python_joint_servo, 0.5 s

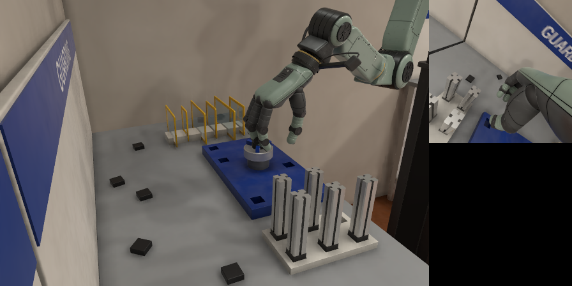R joints -26 15 106 -12 -85 17, 609 227 226, 0 -1 -100, 100 10 0, 46, tips 19 23 148, 28 88 150, 5 89 150, -16 89 146. Torso joints 835. Base. Camera 900 873 532, -20 -89 -41, -97 23 -4
arm.servo_j([-0.449, 0.258, 1.844, -0.214, -1.492, 0.296])
arm.gripper.move(0.046)
arm.move_thumb(0.019, 0.023, 0.148)
arm.move_index(0.028, 0.088, 0.150)
arm.move_middle(0.005, 0.089, 0.150)
arm.move_ring(-0.016, 0.089, 0.146)
torso.move(0.835)
base.move(0.000, 0.000, 0.000)

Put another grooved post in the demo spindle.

arm.servo_j([-0.561, 0.349, 1.627, -0.278, -1.388, 0.426])
arm.move_thumb(0.019, 0.024, 0.148)
